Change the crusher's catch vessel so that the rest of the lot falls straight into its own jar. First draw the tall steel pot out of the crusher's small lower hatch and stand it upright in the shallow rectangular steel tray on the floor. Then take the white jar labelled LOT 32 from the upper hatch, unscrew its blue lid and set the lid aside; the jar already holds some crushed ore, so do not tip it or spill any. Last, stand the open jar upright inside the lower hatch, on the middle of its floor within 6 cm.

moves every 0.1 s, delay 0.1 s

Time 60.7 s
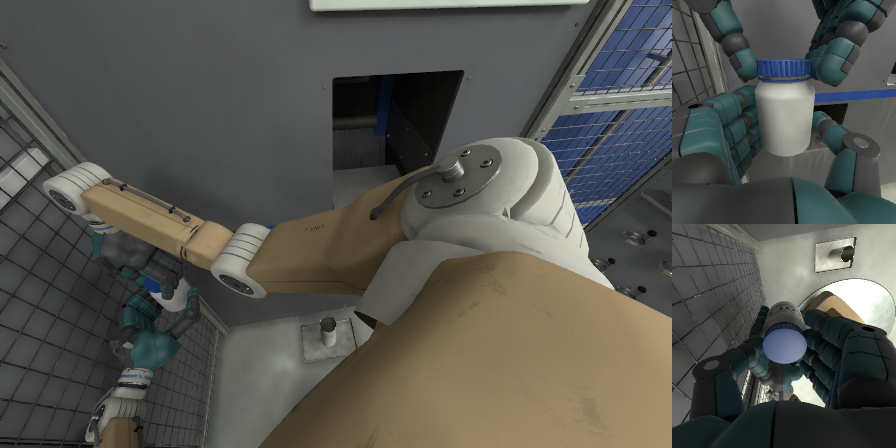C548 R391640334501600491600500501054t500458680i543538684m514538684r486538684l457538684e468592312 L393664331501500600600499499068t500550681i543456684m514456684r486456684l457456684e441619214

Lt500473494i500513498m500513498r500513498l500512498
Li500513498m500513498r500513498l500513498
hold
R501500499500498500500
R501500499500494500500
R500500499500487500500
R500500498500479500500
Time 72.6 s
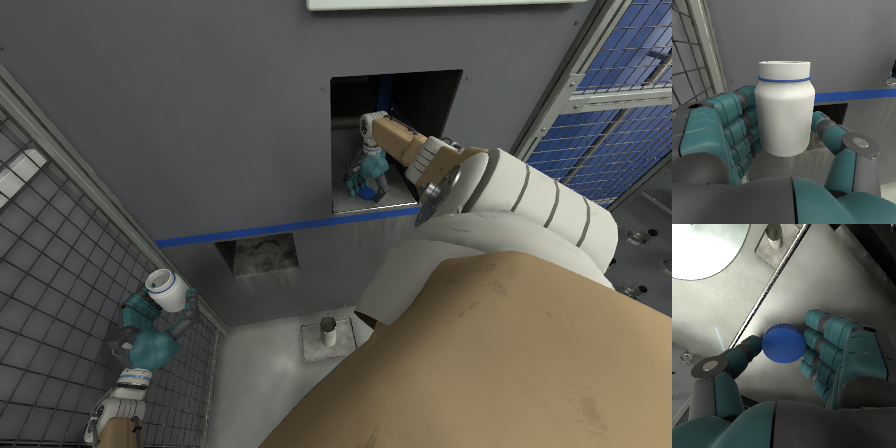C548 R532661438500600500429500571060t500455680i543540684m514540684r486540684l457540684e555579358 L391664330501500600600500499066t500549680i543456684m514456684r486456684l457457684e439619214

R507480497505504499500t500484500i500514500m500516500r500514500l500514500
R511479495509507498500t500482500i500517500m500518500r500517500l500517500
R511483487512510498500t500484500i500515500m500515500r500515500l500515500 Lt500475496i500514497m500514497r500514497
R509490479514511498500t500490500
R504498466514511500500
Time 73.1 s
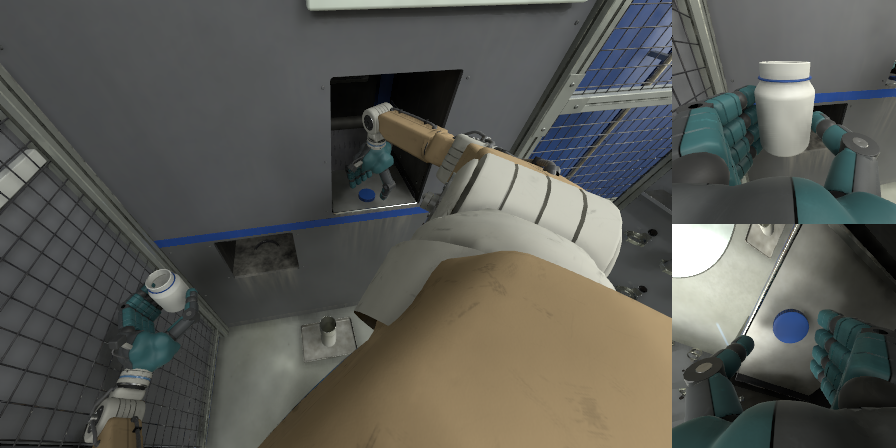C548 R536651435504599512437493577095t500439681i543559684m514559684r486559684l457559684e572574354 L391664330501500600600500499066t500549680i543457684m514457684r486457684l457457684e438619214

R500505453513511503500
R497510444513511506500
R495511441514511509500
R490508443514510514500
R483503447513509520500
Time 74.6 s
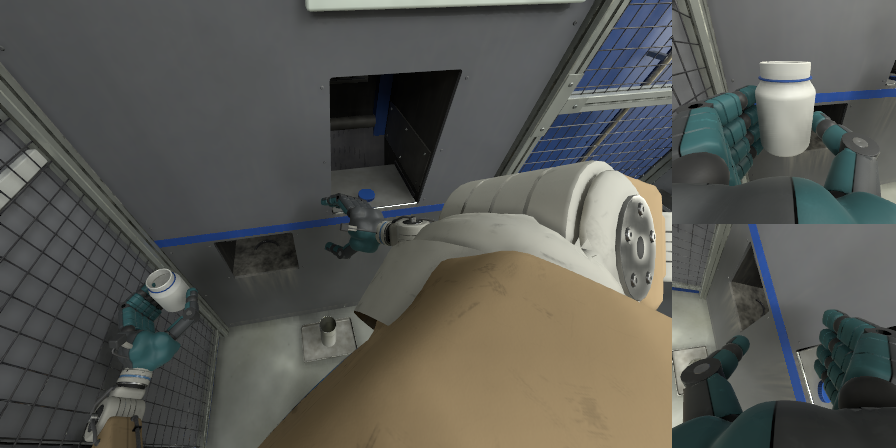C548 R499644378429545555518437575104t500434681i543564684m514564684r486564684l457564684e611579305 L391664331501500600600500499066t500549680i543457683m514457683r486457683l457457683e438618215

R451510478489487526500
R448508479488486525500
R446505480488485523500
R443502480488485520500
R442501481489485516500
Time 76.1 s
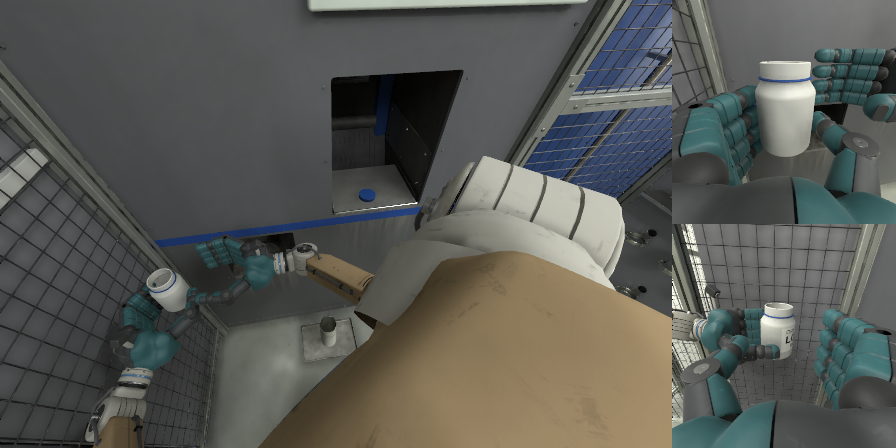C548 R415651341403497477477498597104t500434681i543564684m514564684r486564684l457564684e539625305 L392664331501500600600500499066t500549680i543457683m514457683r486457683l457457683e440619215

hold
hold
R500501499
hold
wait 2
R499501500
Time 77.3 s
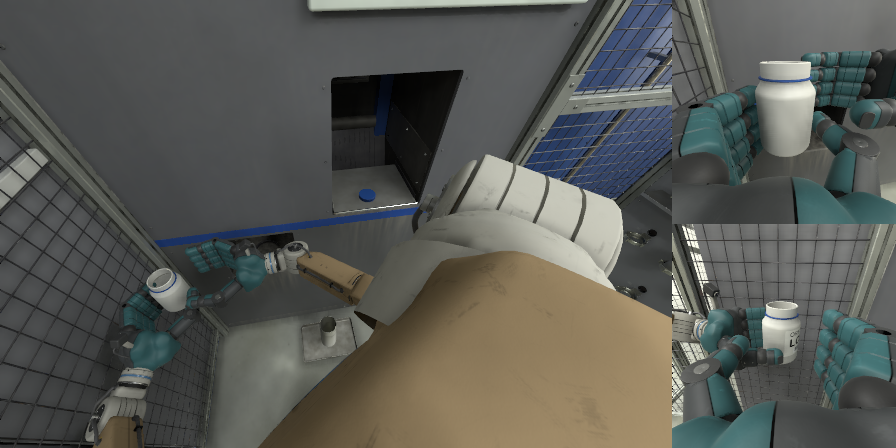C548 R411652339404500474474500596104t500434681i543564684m514564684r486564684l457564684e535625306 L392664331501500600600500499066t500549680i543457683m514457683r486457683l457457683e439619215

R482500493t500501500i500499500m500499500r500499500l500499500
R476500491t500503500i500499500m500499500r500499500l500499500
R473500490t500511500i500495500m500495500r500495500l500495500
R474500490t500501500i500500499m500500499r500500499l500500499
R479500492t500509500i500496500m500496500r500496500l500496500
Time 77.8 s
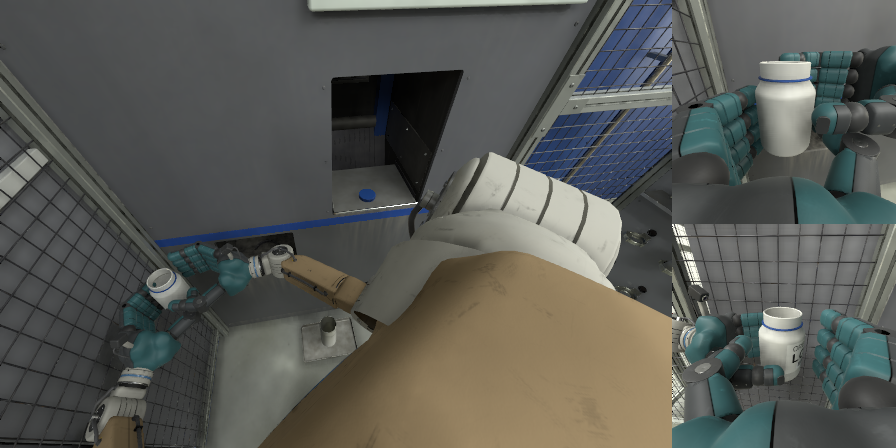C548 R399652336404499474474500596094t500440681i543560684m514560684r486560684l457560684e526625305 L392664331501500600600500499066t500549680i543457683m514457683r486457683l457457683e440619215

R484501494t500497500i500501500m500501500r500501500l500501500
R490501496
R494501497i500501500m500501500r500501500l500501500
hold
hold
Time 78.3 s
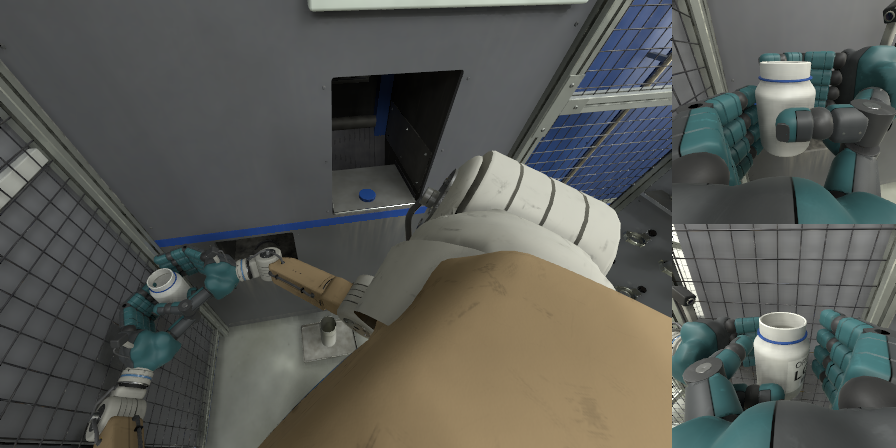C548 R392652334404499474474500596095t500439681i543560684m514560684r486560684l457560684e520624305 L392664331501500600600500499066t500549680i543457683m514457683r486457683l457457683e440619215

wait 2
Rt500502500i500498500m500498500r500498500l500498500
Rt500507500i500492500m500492500r500492500l500492500
Rt500511500i500488500m500488500r500488500l500488500
Rt500511500i500488500m500488500r500488500l500488500
Rt500511500i500488500m500488500r500488500l500488500
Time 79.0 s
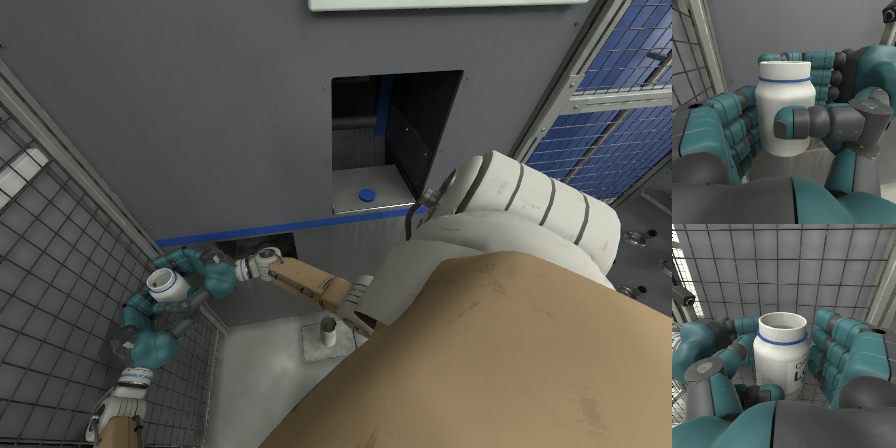C548 R392652334404500474474500596081t500444681i543551684m514551684r486551684l457551684e519624305 L392664331501500600600500499066t500549680i543457683m514457683r486457683l457457683e440619215

Rt500511500i500488500m500488500r500488500l500488500
Rt500499500i500488500m500488500r500488500l500488500
R500500499t500501500i500500499m500500499r500500499l500500499
Rt500511498i500498499m500499499r500499499l500499499
Rt500523495i500495498m500496498r500496498l500495498
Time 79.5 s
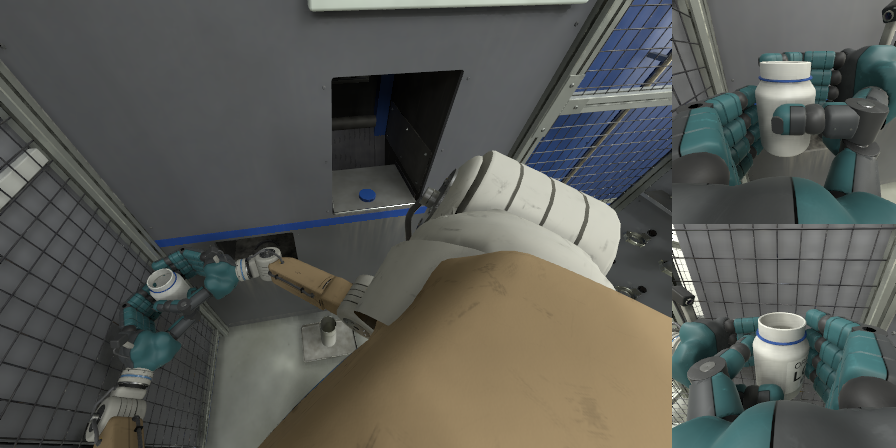C548 R392652334404500474474500596067t500448681i543541684m514541684r486541684l457541684e519624305 L392664331501500600600500499066t500550680i543457683m514457683r486457683l457457683e440619215

Rt500529493i500490498m500491498r500491498l500490498
Rt500526494m500490498r500490498
Rt500525495i500488498m500488498r500488498l500488498
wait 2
Lt500487498i500506499m500506499r500506499l500506499
R501499499 L500499497t500499500i500499500m500499500r500499500l500499500
Lt500501500
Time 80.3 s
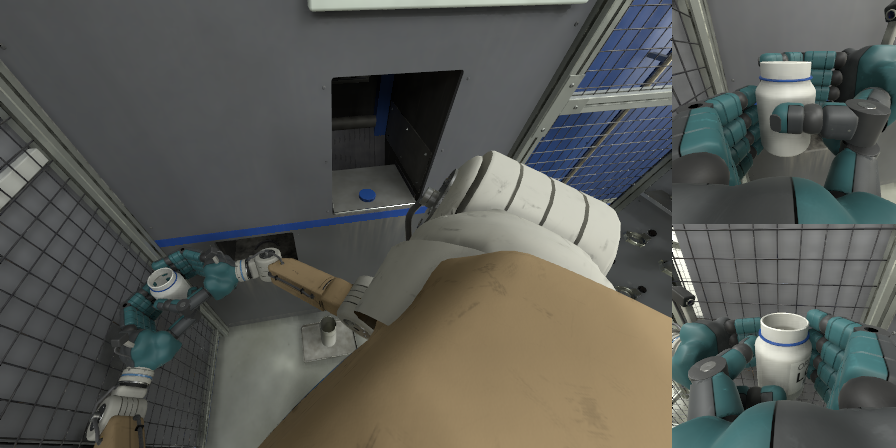C548 R392652334403500474474500597062t500453680i543541683m514541683r486541683l457541683e520624305 L392664331501500600600500499067t500550680i543457683m514457683r486457683l457457683e440619215

Lt500501500i500498500m500498500r500498500l500498500
R500500500 Lt500501500i500498500m500498500r500498500l500498500
Lt500502500i500497500m500497500r500497500l500497500
R501500502 L501500496t500508500i500490500m500490500r500490500l500490500
R503501504 L502501493t500516499i500485500m500485500r500485500l500485500
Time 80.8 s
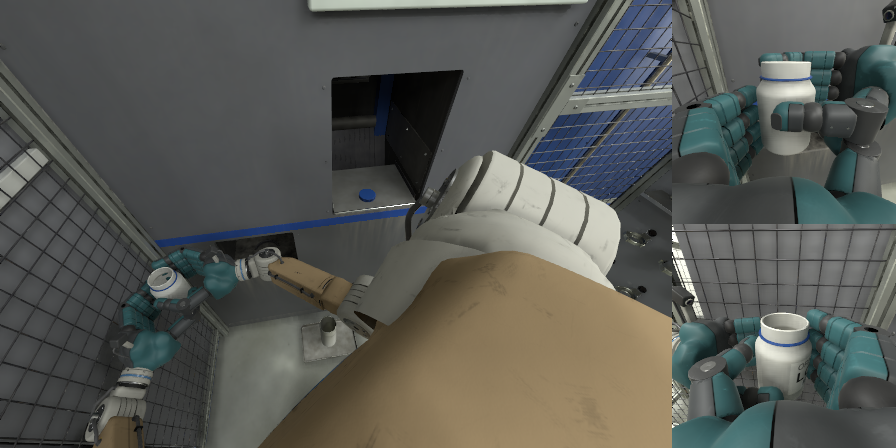C548 R392651334403500474474500597062t500453680i543541683m514541683r486541683l457541683e519624305 L392663331501500600600500499072t500553681i543455683m514455683r486455683l457455683e440619215

R504500510 L503502486t500518499i500482500m500482500r500482500l500482500
R505501515 L504502481t500512500i500487500m500487500r500487500l500487500
R507503520500502500500 L505504476t500506500
R509506522500505500500 L505505474
R512512522500510499500 L504504474
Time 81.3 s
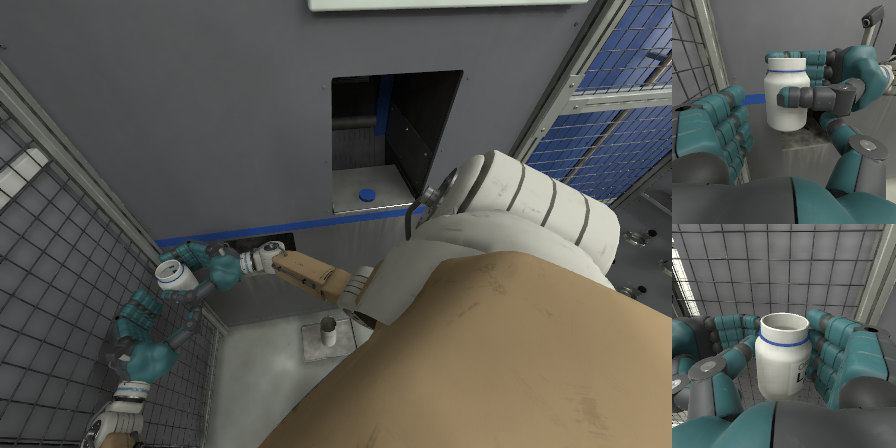C548 R394652341403499475475500597062t500453680i543541683m514541683r486541683l457541683e520622310 L394665323501501600600500499108t500569680i543435683m514435683r486435683l457435683e445622208

R514519520500514499500 L504503478
R517524518500517500500 L503502485
R518526518500519500500 L502502491
R519526517500520500500
R519524517500520500500
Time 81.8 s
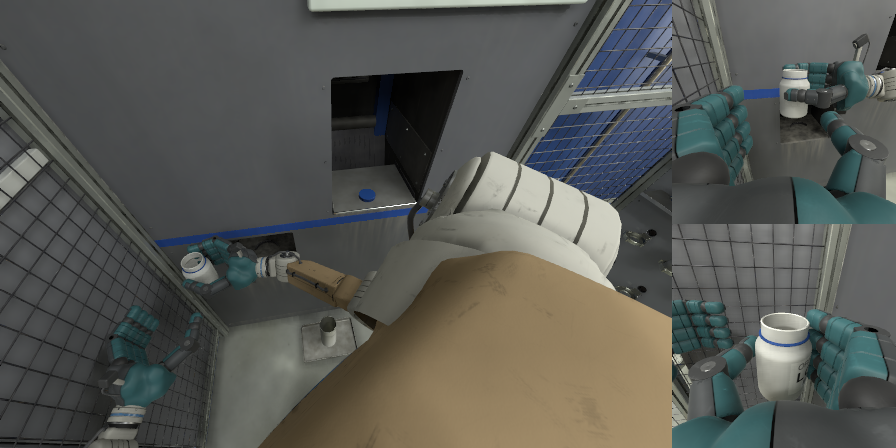C548 R402662354400500500500500600062t500453680i543541683m514541683r486541683l457541683e525624306 L395666314501500600600500499109t500569680i543434683m514434683r486434683l457434683e449625202

R519523515500520499500
R518520513500520499500 L500501498
R517517511500520500500
R515514510500519500500
R515510509500519500500
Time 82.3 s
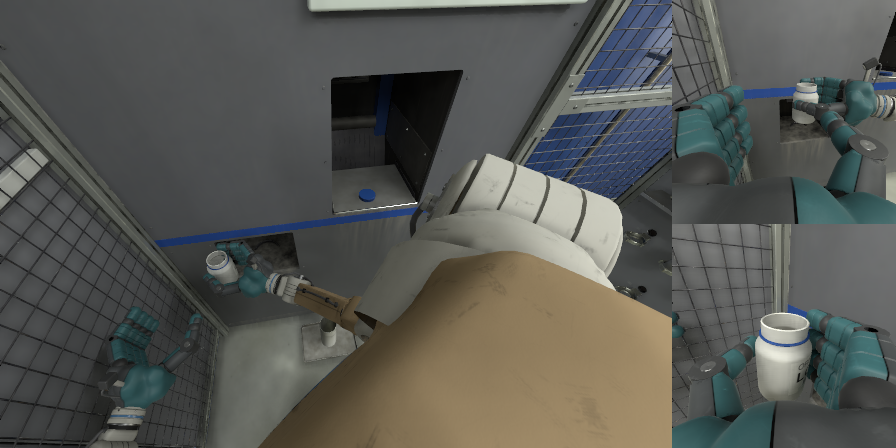C548 R412673364407499536536500593062t500453680i543541683m514541683r486541683l457541683e528627297 L395666314501500600600500499109t500569680i543434683m514434683r486434683l457434683e448625201

R515505509500520500500
R517499510500520500500
R519493512500520500500
R523486515500520500500
R527480517500519500500
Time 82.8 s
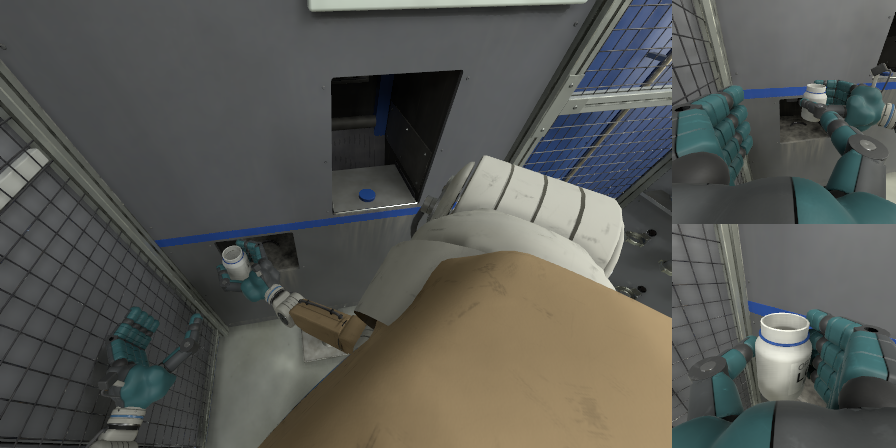C548 R422674371426500567567500574062t500453680i543541683m514541683r486541683l457541683e527628288 L395666314501500600600500499109t500569680i543434683m514434683r486434683l457434683e448625202

R529472518500517500500
R530466517500515500500
R528460515501512501500
R525457512501509501500
R519456507501507501500
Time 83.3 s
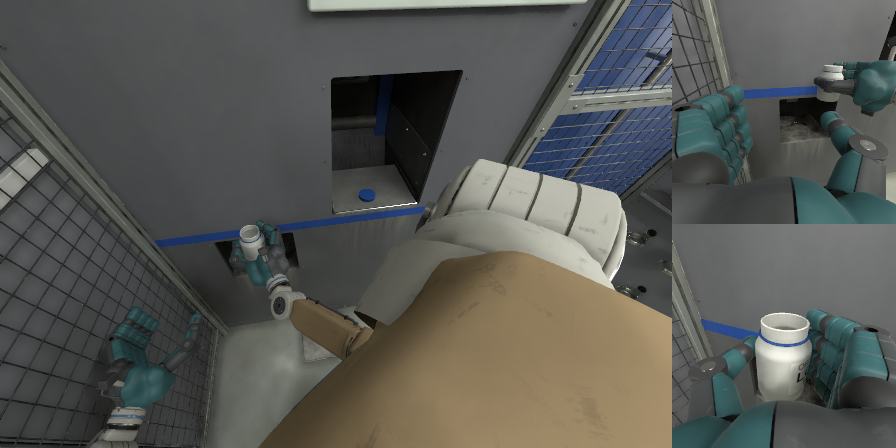C548 R437659381448501585585500552062t500453680i543541683m514541683r486541683l457541683e534628279 L395666314501500600600500499109t500569680i543434683m514434683r486434683l457434683e448625202

R514461503
R508471500
R505482499
R502491499
R501497499501501500500
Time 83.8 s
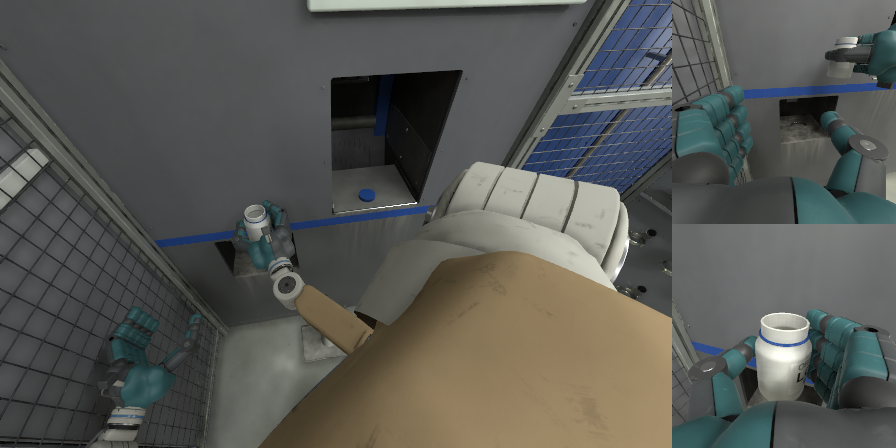C548 R444642384453501588588500547062t500453680i543541683m514541683r486541683l457541683e540628274 L395666314501500600600500499109t500569680i543434683m514434683r486434683l457434683e448625202

R500499499
hold
hold
hold
L500500499
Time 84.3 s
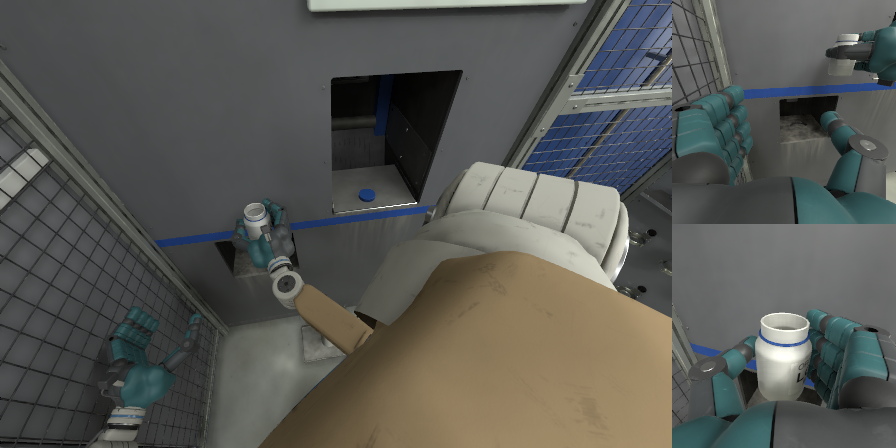C548 R444641384454501589589500546062t500453680i543541683m514541683r486541683l457541683e539628274 L395666314501500600600500499109t500569680i543434683m514434683r486434683l457434683e448625202

L499500499
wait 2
Rl500487497
hold
R501502499 L501502499
R501504499e498504502 L501504499e498503501
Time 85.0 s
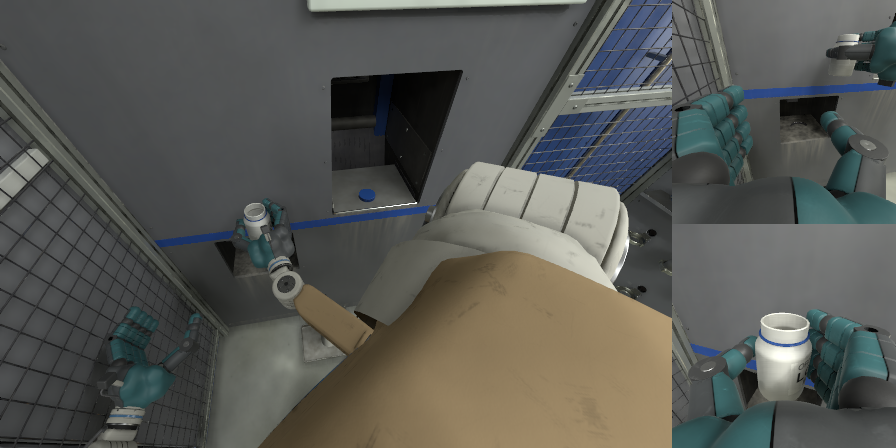C548 R444641384454501589589500546062t500453680i543541683m514541683r486541683l457541683e539628274 L394666314501500600600500499109t500569680i543434683m514434683r486434683l457434683e448625202

R501508499e498508502 L500507499e499507501
R500511499e498512502 L500511499e499511500
R500514499e498515502 L500515498e498514500
R500518499e498518502 L500518499e498518501
R501522498e498521502 L500521499e498520501
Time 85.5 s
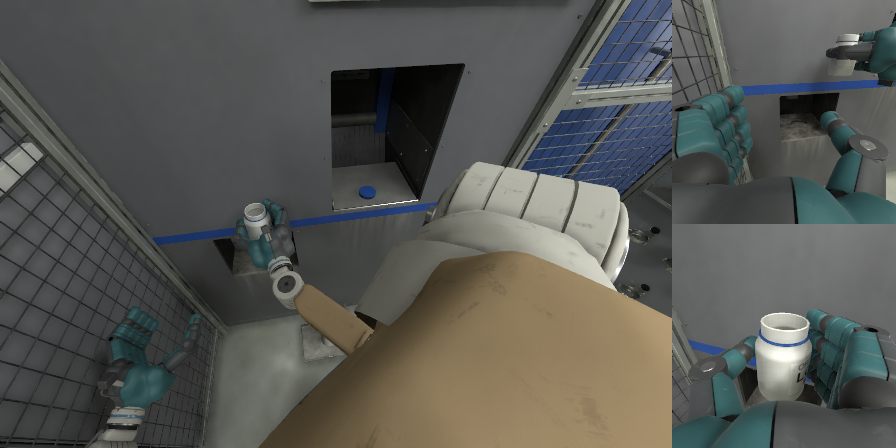C548 R444641384454501589589500546062t500453680i543541683m514541683r486541683l457541683e539628274 L394666314501500600600500499109t500569680i543434683m514434683r486434683l457434683e448625202

R501524498e498521502 L501524499e497520502
R500527499e497521503 L501527499e495519503
R500526499e497521503 L500526499e496519502
R500523499e498521502 L500522499e498520501
R501520498e498521501 L500520499e499521500
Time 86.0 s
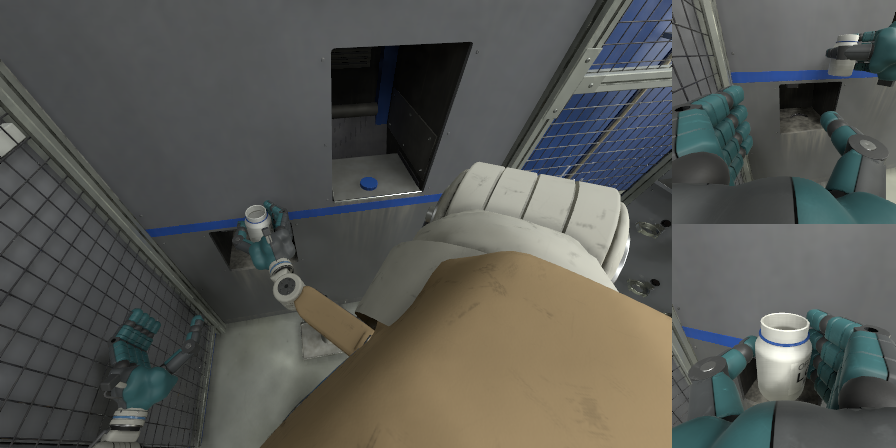C548 R445643384454500589589500546062t500453680i543541683m514541683r486541683l457541683e540628274 L395668313501500600600500499109t500569680i543434683m514434683r486434683l457434683e447624202

R501520498e498521501 L501520499e500521500
R501522499e498521502 L501522499e499521501
R500522499e498521502 L500522499e498520501
R500521499e498521502 L500521499e499521500
R500522499e498521501 L500521499e499521500
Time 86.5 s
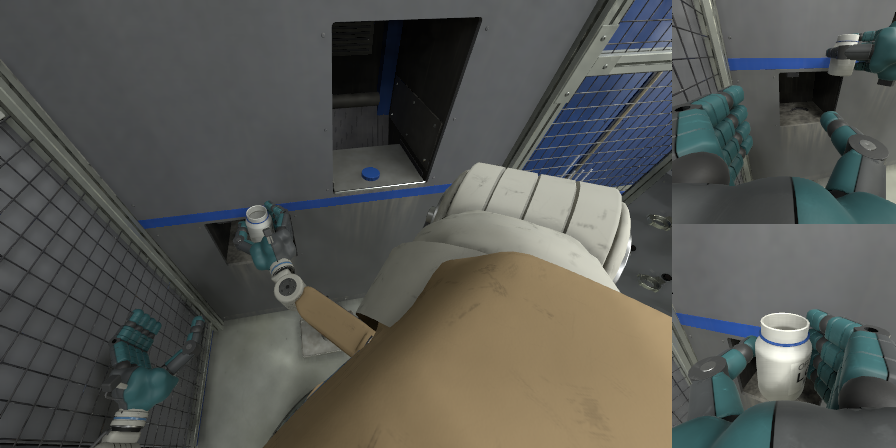C548 R445643383454500589589500546062t500453680i543541683m514541683r486541683l457541683e540628274 L395668313501500600600500499109t500569680i543434683m514434683r486434683l457434683e448625202

R500521499e498521501 L501521499e500521500
R501522499e498521501 L500522499e499521501
R501521498e498521501 L500522499e499521500
R501521498e498521501 L500521499e500521500
R500522499e498521501 L501522499e500521500
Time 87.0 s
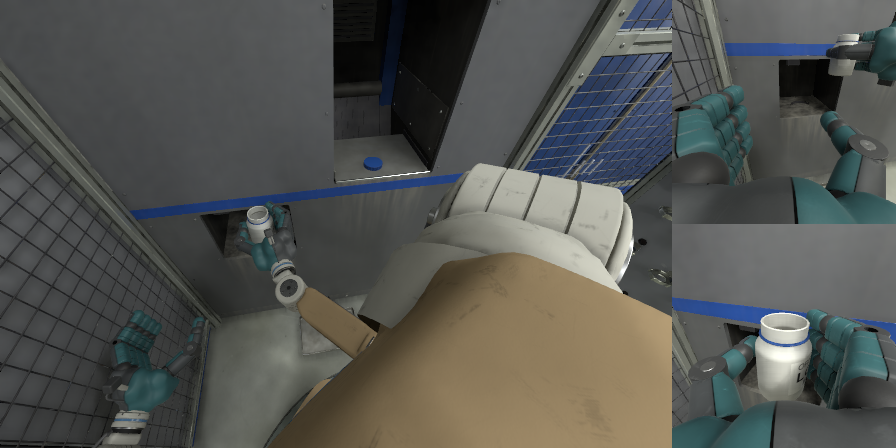C548 R446643383454500589589500546062t500453680i543541683m514541683r486541683l457541683e541628273 L396668312501500600600500499109t500569680i543434683m514434683r486434683l457434683e449625201

R500522499e498521502 L501522499e500521500
R500521499e498521501 L500521499e500521500
R501521499e498521501 L500521500e499521500
R501521499e498521501 L500521499e500522500
R501522499e498521501 L500522499e500522500
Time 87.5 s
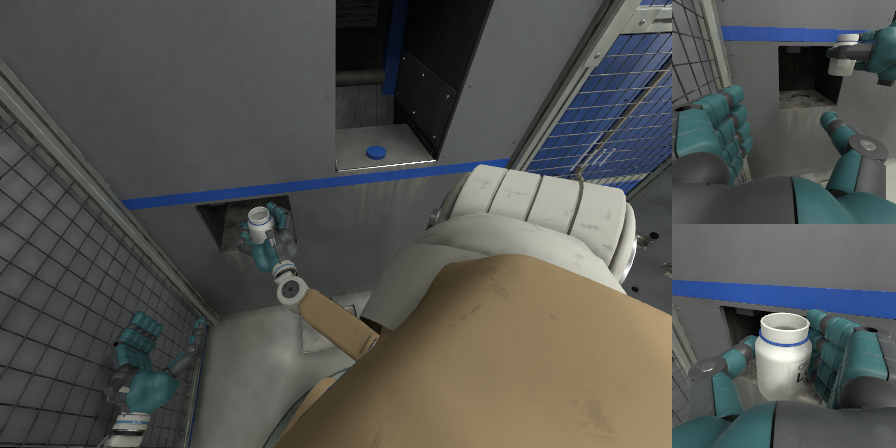C548 R447643382454501589589500546062t500453680i543541683m514541683r486541683l457541683e542628272 L398668312501500600600500499109t500569680i543434683m514434683r486434683l457434683e450625200

R500522499e498521501 L501523499e499522500
R500521499e498521501 L500521499e500522500
R500521499e498521501 L500520499e501522500
R501521499e499521501 L501521499e500522500
R501523499e498521501 L500523499e499521500
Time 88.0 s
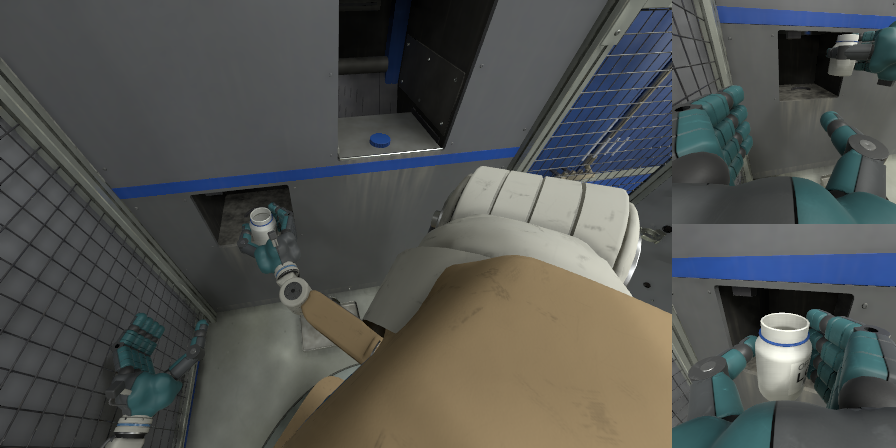C548 R449642381454500589589500546062t500453680i543541683m514541683r486541683l457541683e544627271 L399668310501500600600500499109t500569680i543434683m514434683r486434683l457434683e452626198

R500522499e498521501 L500522500e499522500
R500522499e498521501 L500522499e500522500
R500521499e498521501 L501521499e500522500
R501520499e499520501 L500520499e500522500
R500520499e499521501 L500520500e500522500
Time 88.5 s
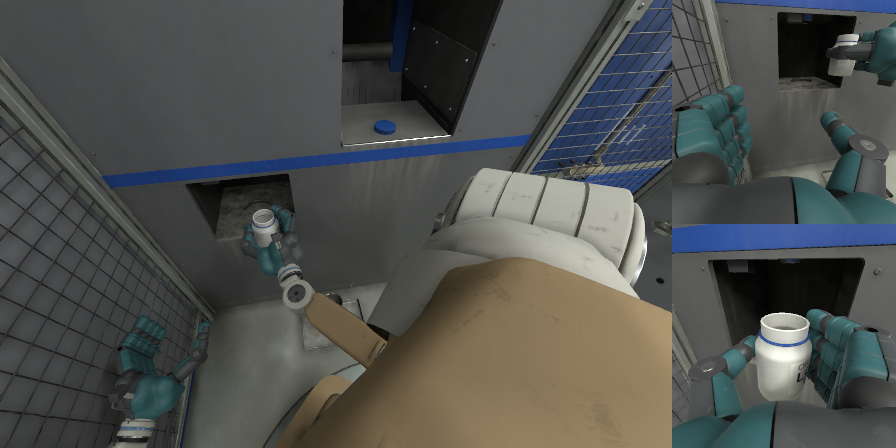C548 R451643379454501589589500546062t500453680i543541683m514541683r486541683l457541683e546627270 L401668309501500600600500499109t500569680i543434683m514434683r486434683l457434683e454626197

R500521499e498521501 L500521500e500522500
R500520499e498521501 L500520499e501522500
R500516499e499520500 L500516499e502522499
R500512499e499518500 L500513499e502520499
R500509499e498512501 L500509500e501513500
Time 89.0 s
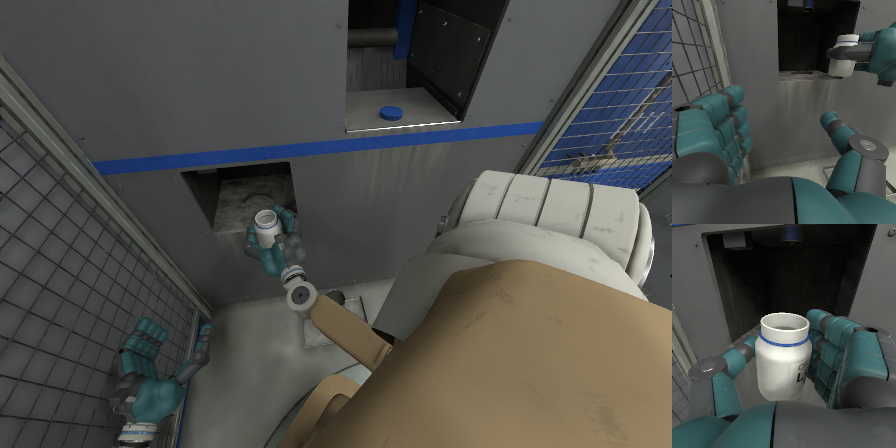C548 R453641377454501589589500546062t500453680i543541683m514541683r486541683l457541683e549627268 L404667307501500600600500499109t500569680i543434683m514434683r486434683l457434683e458627194

Re498506501 L500505500e499506501
hold
hold
R498502503500501500500
R496503509500502500500
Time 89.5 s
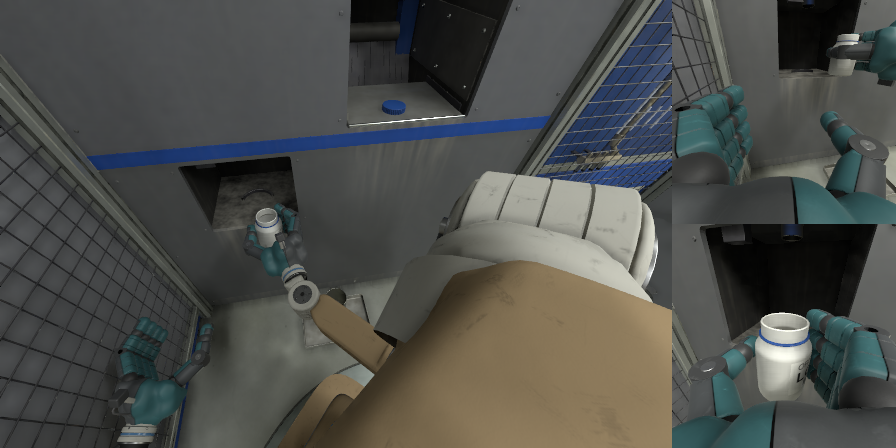C548 R454640377454500589589500546062t500453680i543541683m514541683r486541683l457541683e549627267 L404665307501500600600500499109t500569680i543434683m514434683r486434683l457434683e459627194

R491502517500504500500
R487502524500506500500
R483501531500508500500
R481502535500509500500
R479502537500509500500
